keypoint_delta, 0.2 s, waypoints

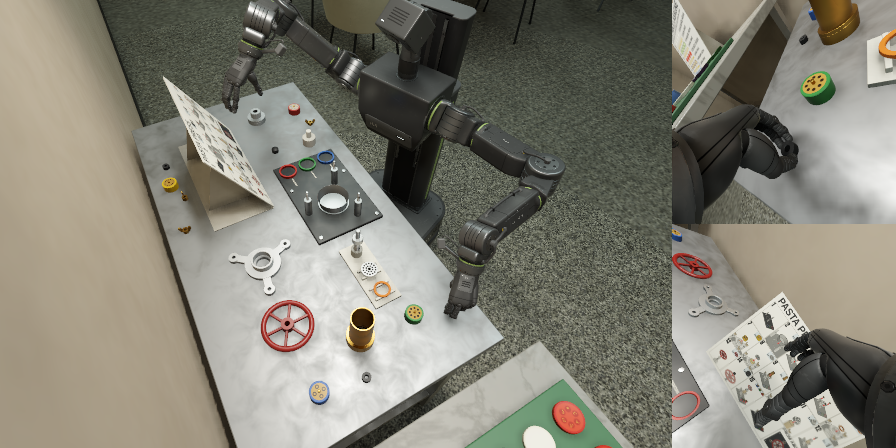R -245 631 897, 0 100 0, -64 0 -76, 81, tips 13 -10 103, 18 89 104, 3 89 105, -11 90 102, -24 88 86. L 292 903 418, 0 100 0, 29 0 96, 16, tips 13 -28 103, 20 -56 105, 5 -55 104, -8 -33 50, -18 -33 45. Base. Camera 916, 0 80 60, 100 0 0

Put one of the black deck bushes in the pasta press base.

R500500500500500500500500500 L500484500496500486504500515t501491497i499506499m500505499r500499499l500499499
